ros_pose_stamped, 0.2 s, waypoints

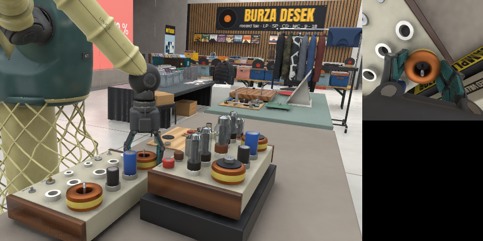R 642 -402 91, 0 0 -100, 90 43 0, 75. Base. Camera 941 -1129 409, -25 94 -25, 96 27 4
pose: {position: {x: 0.6417, y: -0.4016, z: 0.0907}, orientation: {x: 0.535, y: 0.845, z: 0.000, w: 0.001}}
gripper: {position: 0.0746}
base: {forward: 0.0000, left: 0.0000, turn_left: 0.000}

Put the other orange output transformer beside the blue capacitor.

pose: {position: {x: 0.6407, y: -0.4015, z: 0.0903}, orientation: {x: 0.535, y: 0.845, z: 0.000, w: 0.001}}
gripper: {position: 0.0887}
base: {forward: 0.0001, left: 0.0000, turn_left: 0.000}
